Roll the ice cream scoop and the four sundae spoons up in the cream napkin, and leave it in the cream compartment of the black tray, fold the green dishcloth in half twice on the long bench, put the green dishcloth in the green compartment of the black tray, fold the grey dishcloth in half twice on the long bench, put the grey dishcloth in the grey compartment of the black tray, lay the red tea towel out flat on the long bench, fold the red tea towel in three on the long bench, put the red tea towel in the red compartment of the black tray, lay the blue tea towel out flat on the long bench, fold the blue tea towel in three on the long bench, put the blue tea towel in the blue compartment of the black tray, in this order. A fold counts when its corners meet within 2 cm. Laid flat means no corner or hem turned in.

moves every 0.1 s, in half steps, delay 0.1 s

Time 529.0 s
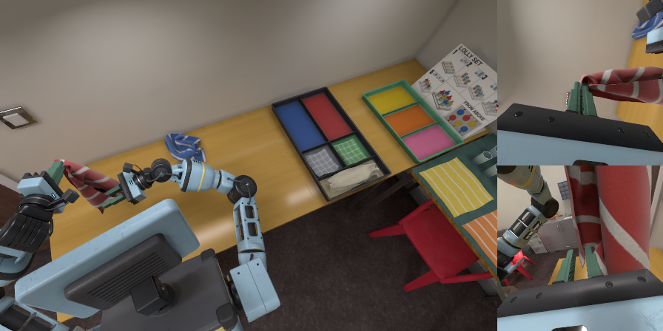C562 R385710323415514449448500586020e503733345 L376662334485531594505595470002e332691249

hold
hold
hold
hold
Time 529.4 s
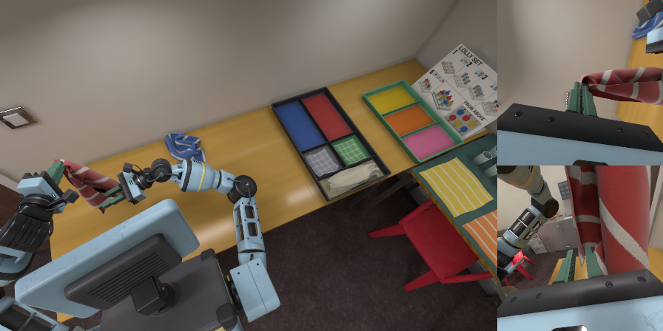C562 R385710323415514449448500586020e503733345 L376662334485531594505595470002e332691249

hold
hold
hold
hold
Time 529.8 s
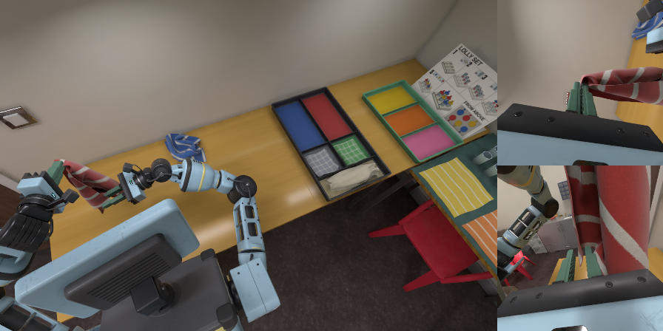C562 R385710323415514449448500586020e503733345 L376662334485530594505595470002e332691249

hold
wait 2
R500500500500500500492
hold
R500500500500500500493
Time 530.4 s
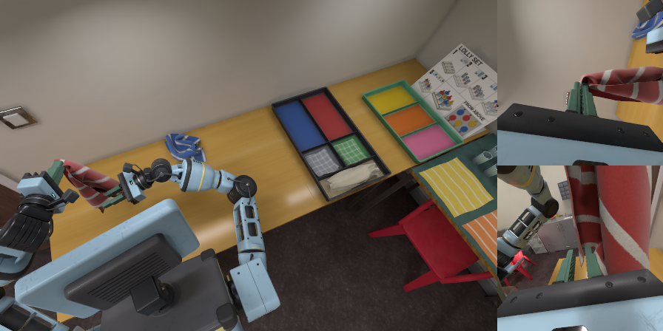C562 R385710323415514449448500586016e503733345 L376662334485530594505595470002e332691249

R500500500500500500495
R500500500500500500497
R500500500500500500497
hold
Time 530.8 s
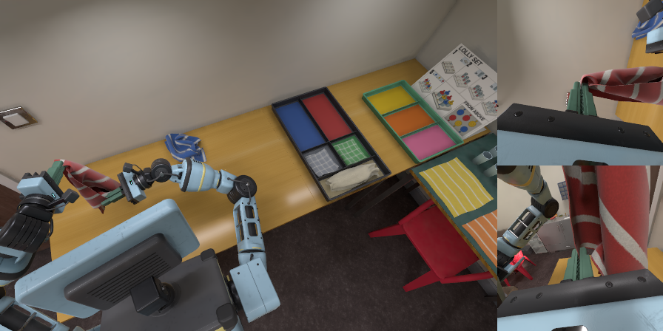C562 R385710323415514449448500586002e503733345 L376662334485530594505595470002e332691249

hold
hold
hold
hold
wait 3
